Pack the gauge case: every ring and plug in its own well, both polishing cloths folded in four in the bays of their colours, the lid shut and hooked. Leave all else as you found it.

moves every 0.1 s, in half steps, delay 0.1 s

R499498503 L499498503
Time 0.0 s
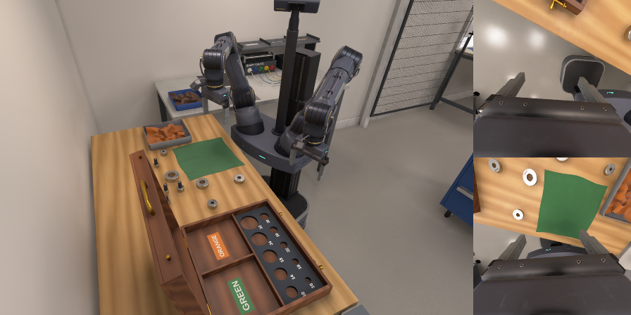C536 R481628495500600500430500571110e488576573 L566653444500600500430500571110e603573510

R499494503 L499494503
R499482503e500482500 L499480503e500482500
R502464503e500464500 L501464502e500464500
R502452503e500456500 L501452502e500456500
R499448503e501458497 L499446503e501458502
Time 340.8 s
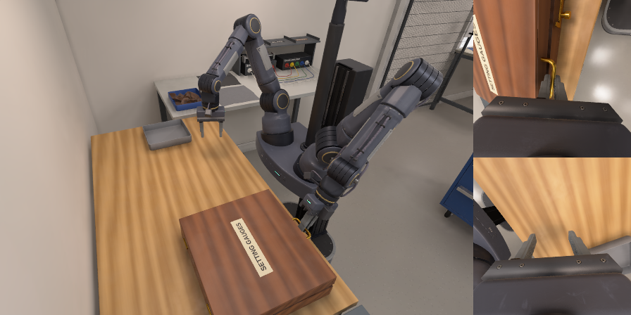C536 R476653500500600500400500492066e512556559 L555671391460590482581544538008e622560430

L503506505501500497500
L503506505
L503506505
L502506503501502497500
L501508506
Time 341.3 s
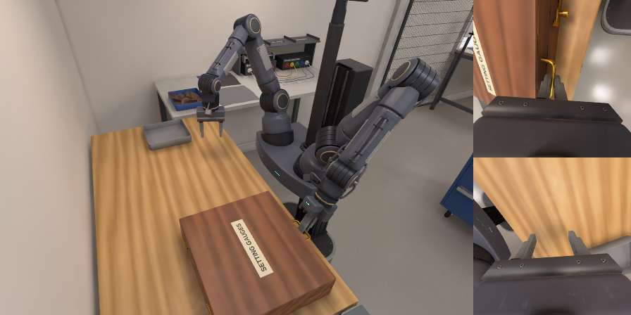C536 R476653500500600500400500492066e512556559 L555673391460590482582543538008e620560429

L501496502500500500500
L502496503
hold
hold
hold
hold
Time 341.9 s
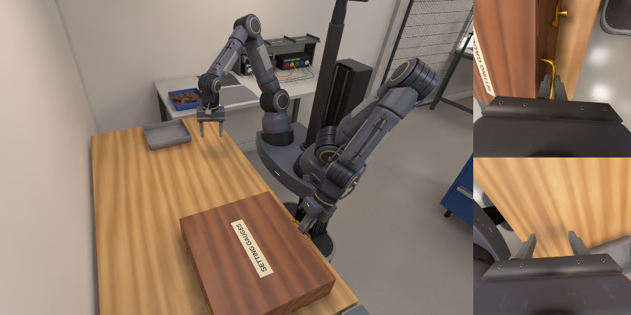C536 R476653500500600500400500492066e512556559 L555674391461590482582543539008e619559428

L502498503499502498514
L503498505499502498509
hold
hold
hold
hold
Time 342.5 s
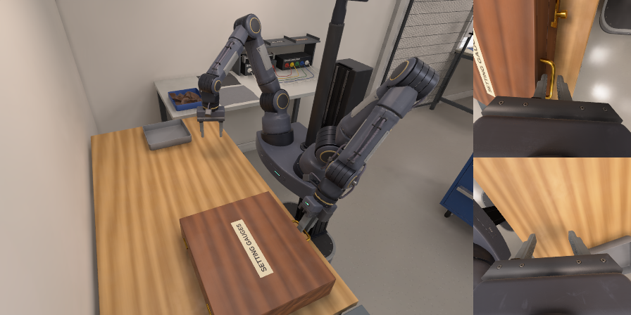C536 R476653500500600500400500492066e512556559 L555674392462591482582542538017e619559429

hold
hold
R507498493500502500503 L505490504
R517498482500506500494 L509478504500498500505
R527498471500510500500 L513470499503492498500
R536498463500512500489 L515468493508486497500
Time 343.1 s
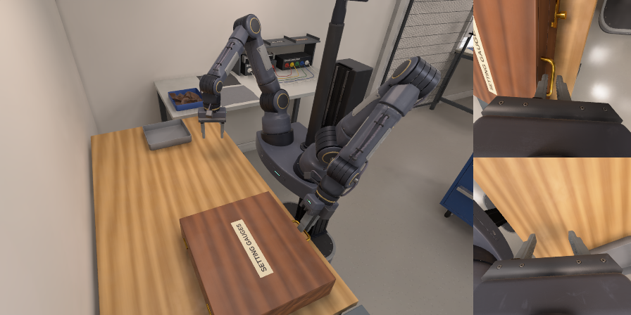C536 R479652496500600500400500497068e511556557 L557670392463591482582541540017e623559433

R541500456500514500500 L510474489511480495500
R545500451500516500490 L508480486512476493507
R545500448498516501500 L508484483514474492500
R544500449498516501495 L508484483514472492503
R545500448500518500500 L508482483512472493500
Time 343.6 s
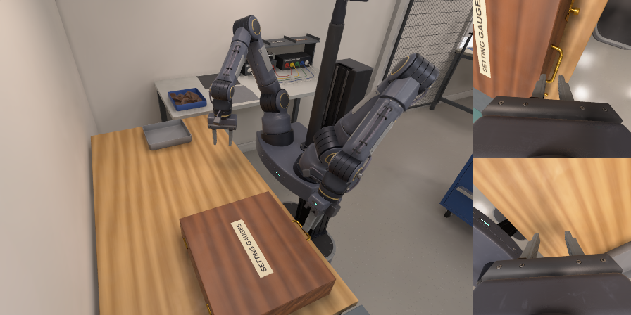C536 R491653482500600500401500512046e511556548 L559664387473595486572530562027e620558435

R548500449499518498496 L508482483512474493503
R546500450499516498500 L508482483513474494500
R545500448500516500495 L506484482513472494500
R546498450500516500500 L508492483510472494500
R546498453498516501495 L509502485507472496500
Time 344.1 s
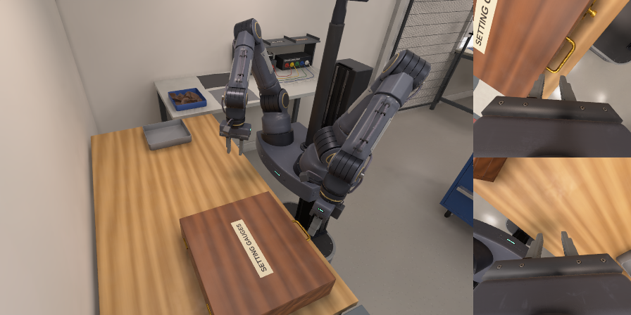C536 R503653467500600501404500528037e512557536 L561661382482598491554517582030e613555434

R546498453498516501500 L508504486505470497500
R546498450499516498500 L508504486504470495500
R546504450499520498500 L510504486504470495500
R546510450500524500500 L509504485503470498500
R545514451498526501500 L508504486503470498500
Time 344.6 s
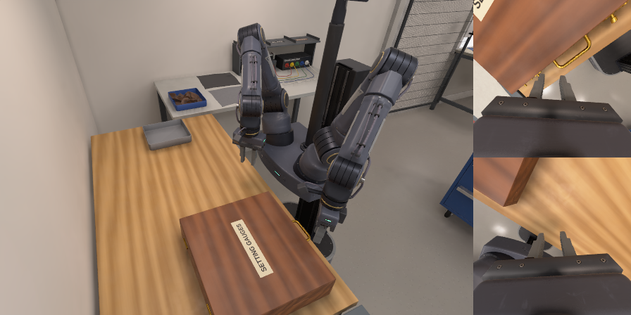C536 R515654454500600500410500543032e515558525 L563662378488599491532512594030e605554433

R544516454497526499503 L509504487504470495500
R544516454499528498500 L510504486504470495500
R543516452500528500500 L510504486505470497500
R544518449498528501500 L509504485505470497500
R544518449498528501495 L509504487505470497500
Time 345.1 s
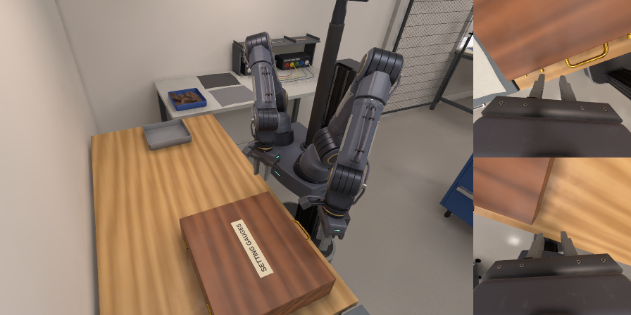C536 R527658440500600500424500565035e521562510 L566664373493600493503507600030e595553431

R545516448500528500500 L508504486505470497500
R545516448500528500500 L508506486505470497500
R543518452498528501506 L508506486505470497500
R542518455497528499500 L509506487505470497500
R537514458497526499500 L509504487504474495500
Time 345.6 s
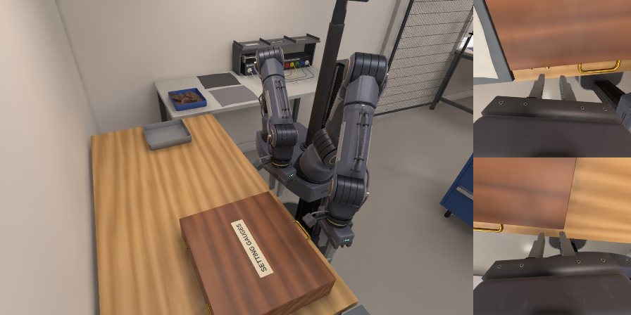C536 R539664425500600500445500583030e530569496 L568666368498600497474502597030e584554427

R530512465500522500500 L505502490502478496500
R523508476500514500500 L506500494502484499500
R515504486498508501500 L503500498502490499500
R507500496497504499500
R503500501 L501498502
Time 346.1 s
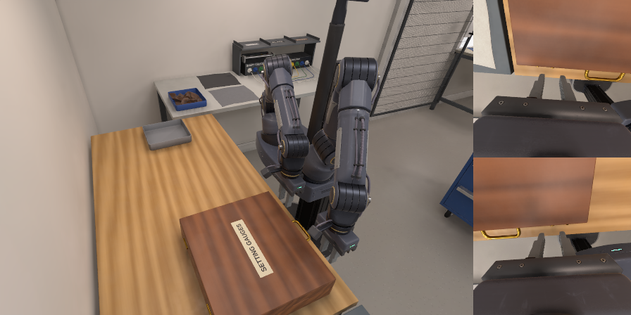C536 R545666417500600500458500591030e537575489 L569667366501600500459500591030e578556424

R501500502500500500500
R501498502
hold
hold
hold
hold
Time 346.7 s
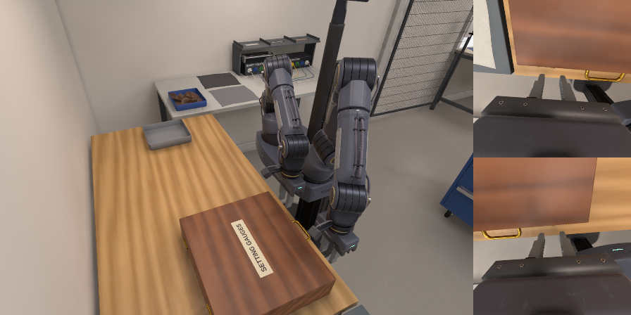C536 R545666417500600500458500591030e537575488 L569667366501600500460500591030e578556424

hold
R499498506
hold
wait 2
R501502502 L501500502
R501506502 L499506503
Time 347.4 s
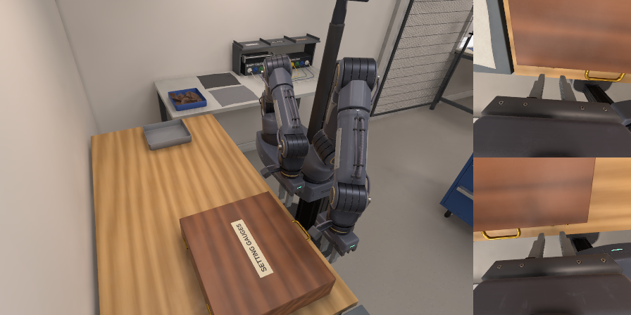C536 R545666418500600500458500591030e537575489 L569667366501600500460500591030e578556424

R499510503500500500503 L499508503500500500503
R499510503 L499508503
R500510504 L499508503
R500510504500500500495 L501510502498498501496
R499508503500500500493 L501510502499498503493
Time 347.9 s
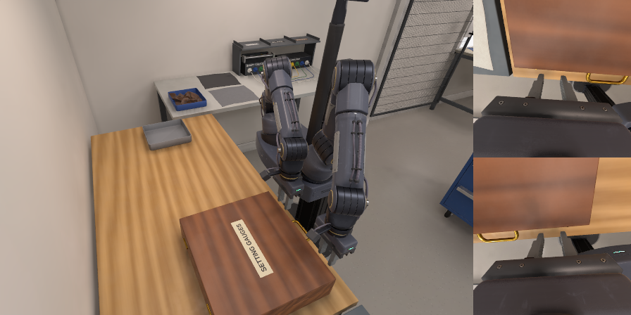C536 R545669418500600500458500591033e537576488 L568670366501600500459500591033e576557423

R501508502 L501508502
R501510502 L501508502
R500510504 L500508504
R500510504 L500508504
R501510502 L499508503
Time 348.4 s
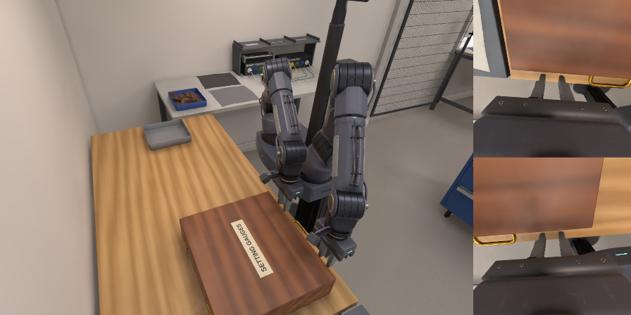C536 R544673418500600500458500591026e536577487 L568673366500600500459500591026e574558421

R501510502 L501508502
R501508502 L502508503
R502510503 L500510504
R500510504 L499510503
R500510504 L499508503
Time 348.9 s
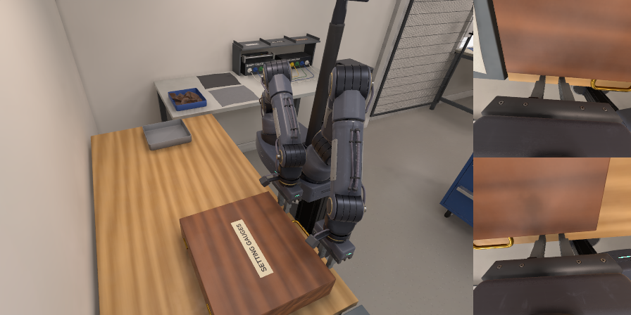C536 R545676418500600500458500591026e537578486 L568676366500600500459500591026e573559419

R501510502 L500508504
R501510502 L500510504
R501508502 L501510502
R502508503 L501508502
R502510503 L501508502
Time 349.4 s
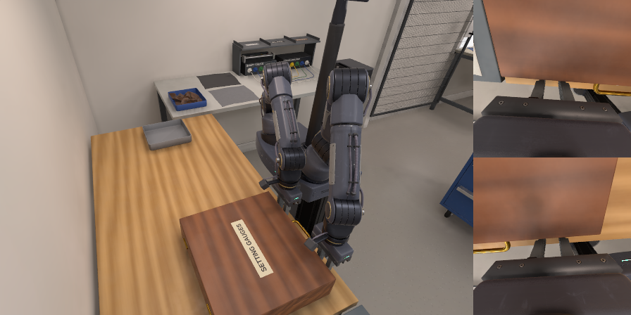C536 R545679418500600500458500591026e537579485 L568679366500600500459500591026e571560418

R501510502 L499508503
R499510503 L499508503
R499508503 L501510502
R501510502 L501510502
R501510502 L501508502
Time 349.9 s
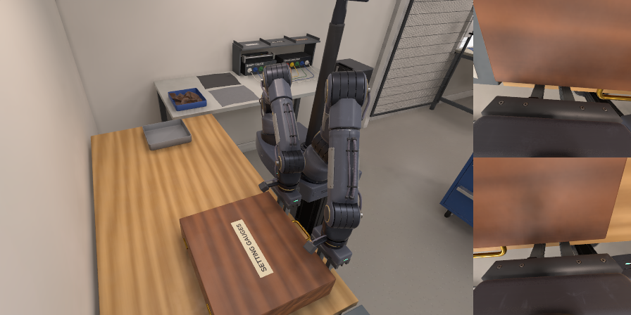C536 R545682418500600500458500591026e537581484 L568683366500600500459500591026e570562415

R502508503 L501508502
R502508503 L501508502
L501504502
hold
hold
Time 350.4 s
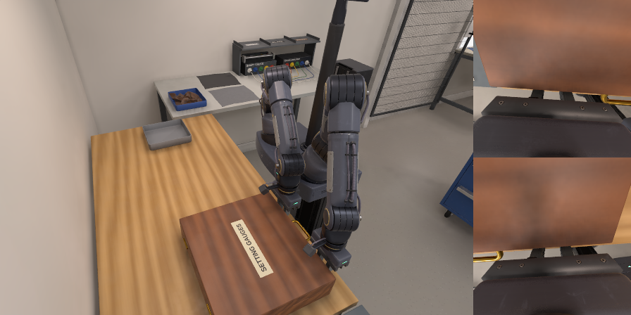C536 R545684418500600500458500591026e537582483 L568684366500600500459500591026e569563414

R501500502
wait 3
R499498503500500500497 L501498502500500500497
hold
R501498502
L499498503500500500497
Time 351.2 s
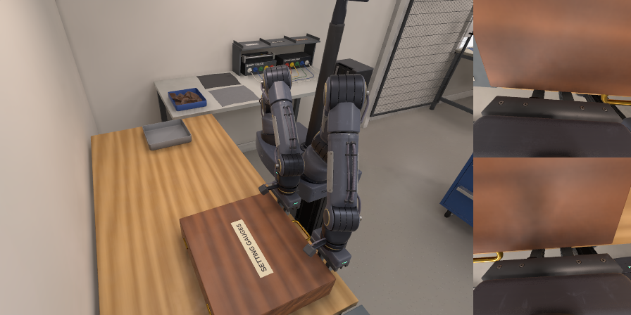C536 R545684418500600500458500591026e537582483 L568684366500600500459500591023e569563414

R502498503498500501497
L502498503500500500497
R501498502500500500497 L502498503e491502501
L501498502500500500497
R499500503500500500497
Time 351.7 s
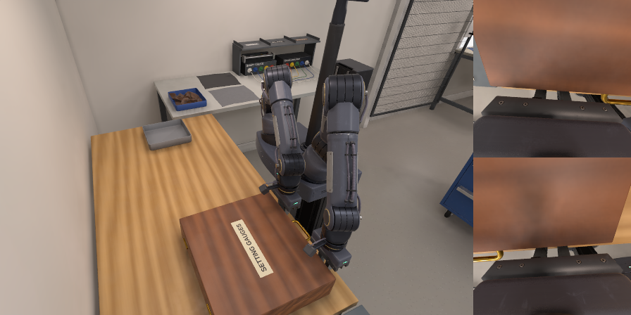C536 R545684418500600500458500591017e537582483 L568685366500600500459500591015e568564414

L501498502500500500497
R502498503500500500497
L502498503500500500497
R500498504500500500497
hold
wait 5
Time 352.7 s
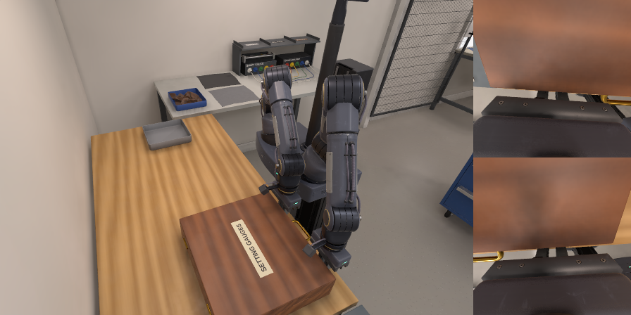C536 R545684418500600500458500591011e537582483 L568685366500600500459499591012e568564414

R500496504 L502496503
R500494504 L502494503
R500490504 L502492503
R500488504 L504490502
R499488506 L504488502
R498488508 L504488502
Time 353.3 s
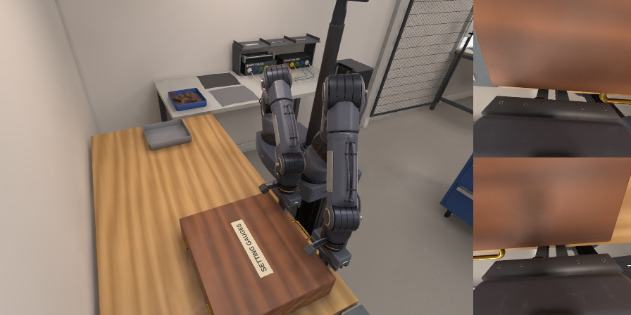C536 R545683418500600500458500591012e537581484 L568683366500600501459499591012e569563415

R498488508 L504488500
R496490509 L503488498
R496492509 L505488497497500499500
R495492510 L506488494
R496492512 L506488494
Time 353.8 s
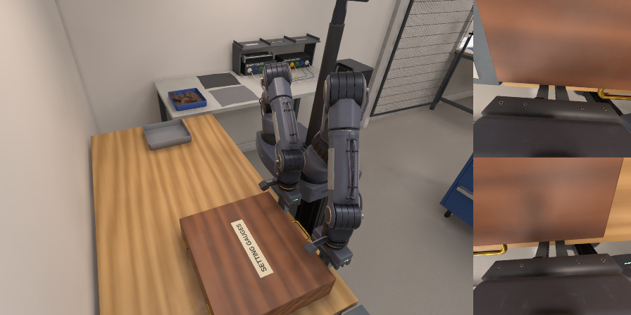C536 R545680418500600499458501591012e536579485 L568681366500600501459499591012e569562416

R496494512 L507488493
R494496513 L506490491
R495496515 L508492490
R495496515 L507492489
R493498516 L509494487
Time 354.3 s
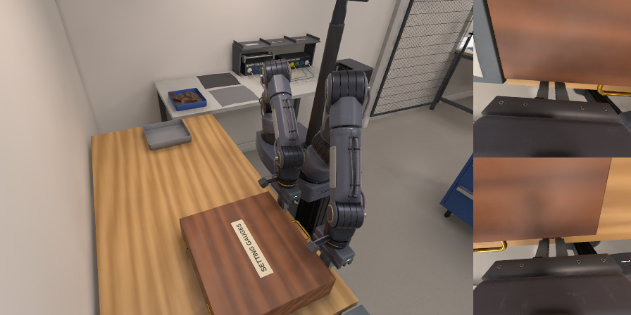C536 R544678419500600499458501591012e536578486 L569679365499600501459499591012e570562416

R493500516 L508496486
R503500501500500500500 L499500503500500500500
R504502495 L499504506499500498500
hold
hold
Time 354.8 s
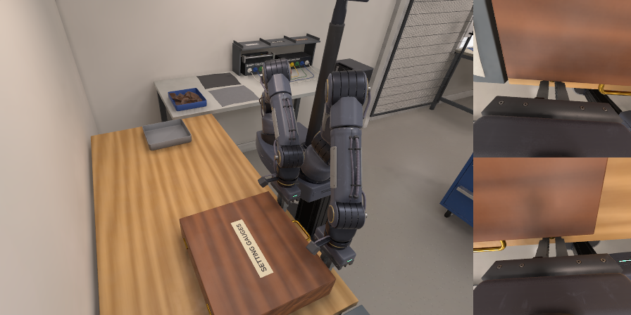C536 R544678420500600499458501591011e536577487 L569679364500600501459499591012e570562416

hold
hold
R501498502498500501503 L501500502498498501503
hold
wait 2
R501498502
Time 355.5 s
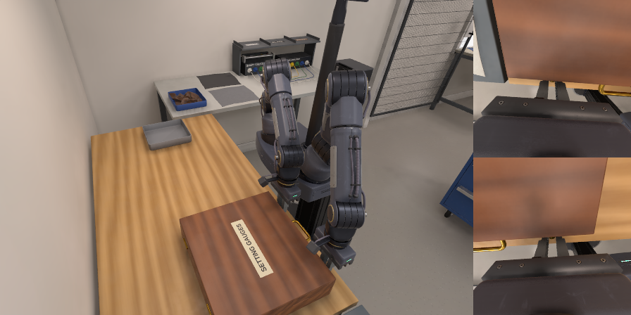C536 R544678420500600499458501591014e536577487 L569679364500600500459500591014e570562416

hold
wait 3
R500498504 L500496500
R499496506 L502496499
R499496506 L503496498
R499496506 L505494497
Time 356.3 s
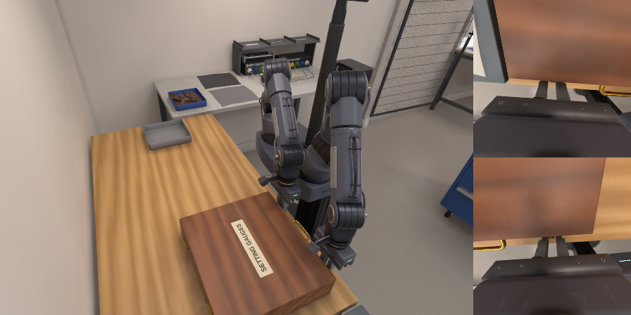C536 R544678420500600498458502591015e536577487 L569679364500600500459499591015e570562416

R500496507 L505494497
R498496508 L505494497
R498496508 L505496497
R498496508 L504496495
R496496509 L504496495
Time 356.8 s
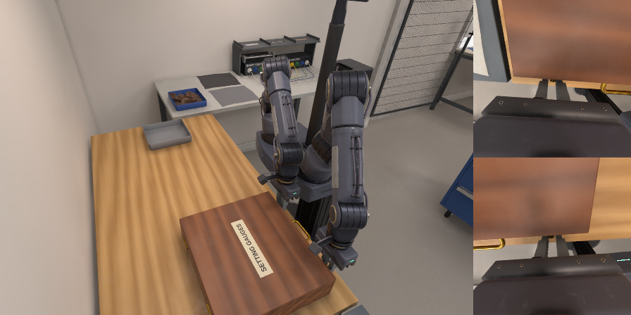C536 R543677421500600498458502591015e536576488 L570678363499600500459499591015e571562416

R496498509 L504496495
R498498508 L504496495
R498498508 L502496496
R498498508 L503496498
R498498508 L503496498
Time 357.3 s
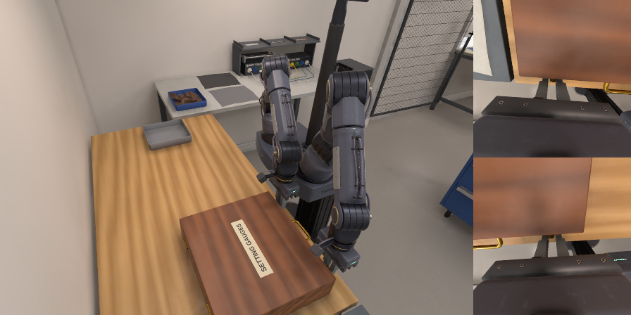C536 R543676422500600498458502591015e535575489 L570677361500600500459499591015e571562416

R498498508 L502498496
R498498508 L504498495
R498498508 L504498495
R497498507
R498498508 L504498495
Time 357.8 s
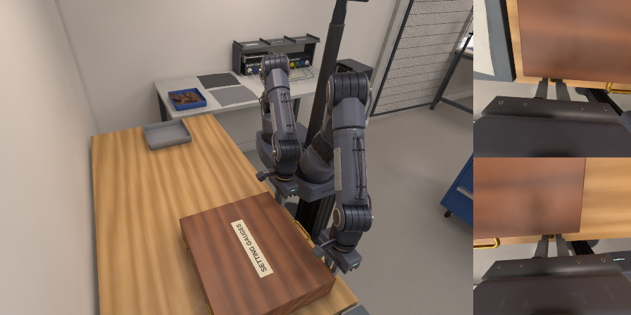C536 R542676424500600498458502591015e535574490 L571677360499600501459499591015e571562415

R496498509 L506498494
R501498502 L502498503
hold
L501498502
R499498503500500500500
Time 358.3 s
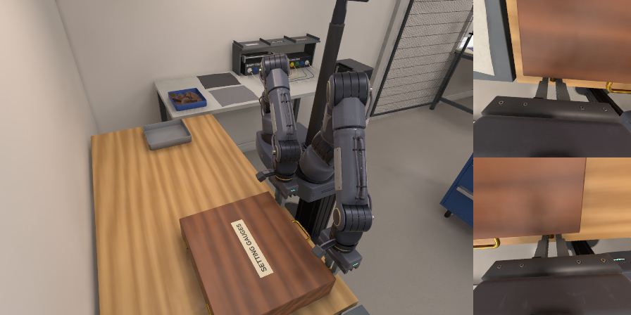C536 R542676424500600498458502591015e535574490 L571677360500600500459499591015e571562415

hold
hold
R499498503500500500514 L501498502500500500514
hold
hold
L501498502497500499500
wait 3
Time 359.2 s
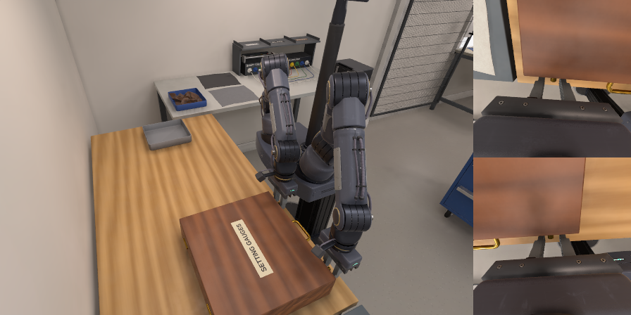C536 R542676424500600498458502591029e534574490 L571677360500600500459500591029e571562415

hold
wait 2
R504492502500500500507 L502488503500500500508
R506482506502502499524 L504478502500500500525
R509470506 L507468503
R510460505501500502534 L508458505500500500540
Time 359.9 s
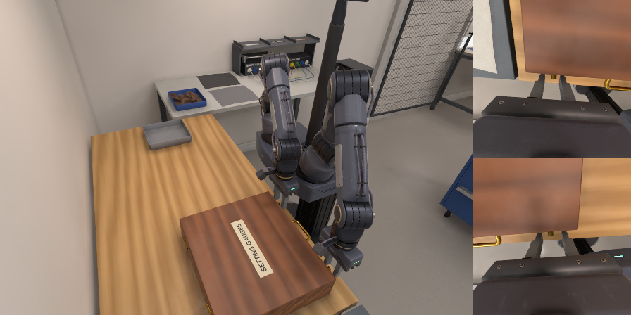C536 R543672424501600499459501591052e535573491 L572673360500600500459500591043e573560417

R509454506 L507452507500500500531
R505450508503500501524 L506448510500500500534
R502448511 L505444511
R500448512500500500518 L505444511500500500519
R500454512 L506452510
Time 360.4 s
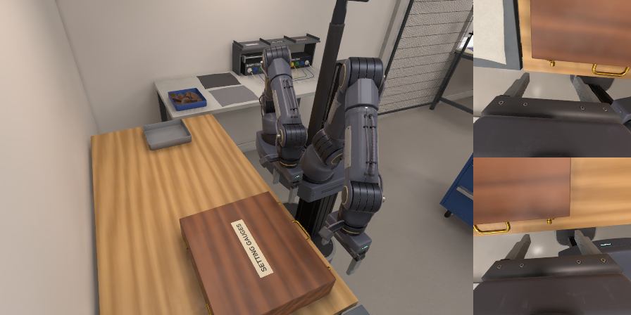C536 R544659426500600500458500591104e536568497 L573659362500600499459500591105e584555426

R499462510500500500506 L505460508500500500505
R500472507 L503470505
R499482506 L502480503
R500492504
hold
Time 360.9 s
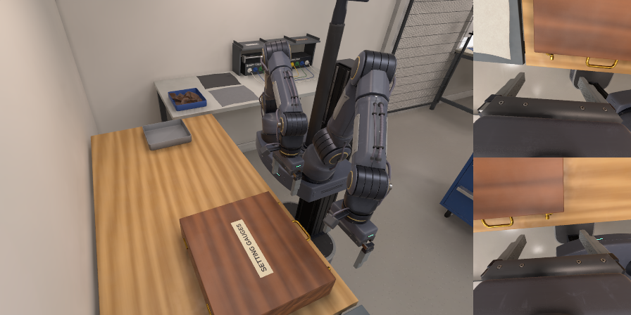C536 R544653427500600501458499591110e536565500 L574653363500600499459500591110e590553429

hold
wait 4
L500496504
hold
L500498504
hold
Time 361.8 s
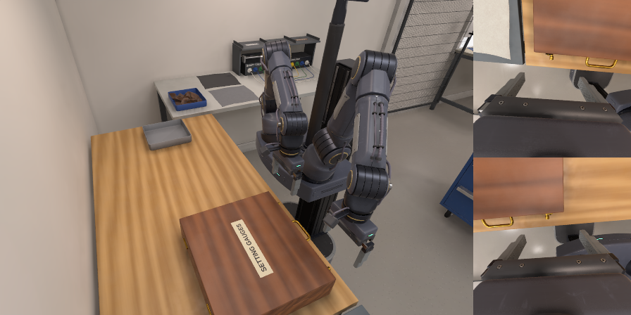C536 R544653427500600501458499591110e536565500 L574652363500600500459500591110e590553429

hold
hold
hold
hold
hold
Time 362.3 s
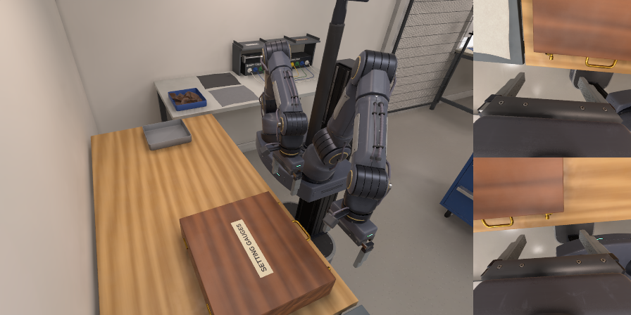C536 R544653427500600501458499591110e536565500 L574653363500600500459500591110e590553429

hold
hold
hold
hold
hold
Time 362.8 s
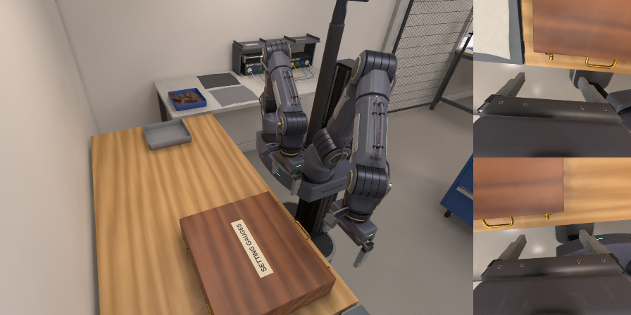C536 R544653427500600501458499591110e536565500 L574653363500600500459500591110e590553429

done
